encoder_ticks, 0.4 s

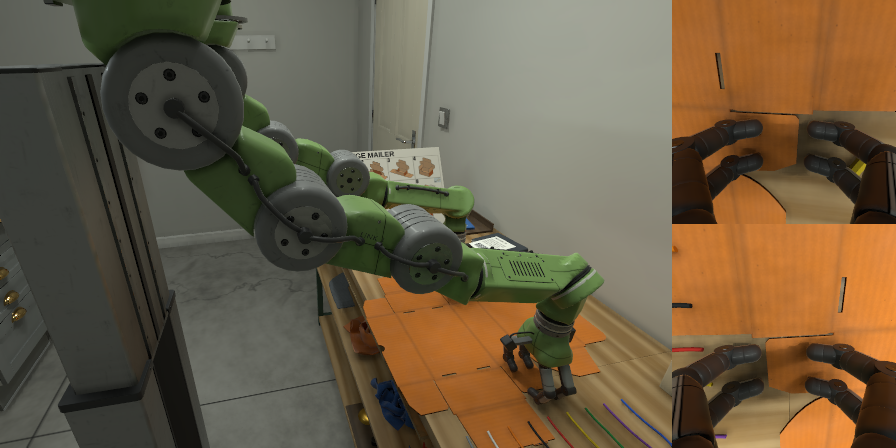R joints -4 38 17 22 32 -91 -61, 630 -138 867, 0 8 -100, -2 100 8, 40, tips 18 -28 131, 18 28 130, -18 28 130, -18 -28 130. L joints 1 33 20 24 33 -93 -63, 624 185 864, 0 -9 -100, -2 100 -9, 39, tips 18 28 130, 18 -27 130, -18 -28 130, -18 28 130. Torso joints 841. Base. Camera 156 -592 1464, 17 89 -42, 98 -20 -2
2002,2477,2243,2294,2410,1015,1351,40,18,-28,131,18,28,130,-18,28,130,-18,-28,130,2059,2428,2279,2323,2421,989,1329,39,18,28,130,18,-27,130,-18,-28,130,-18,28,130,841,0,0,2048

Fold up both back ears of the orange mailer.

2003,2498,2213,2285,2402,1036,1339,40,18,-28,130,18,28,130,-18,28,130,-18,-28,130,2060,2446,2256,2314,2414,1008,1320,39,18,28,130,18,-27,130,-18,-28,130,-18,28,130,841,0,0,2048
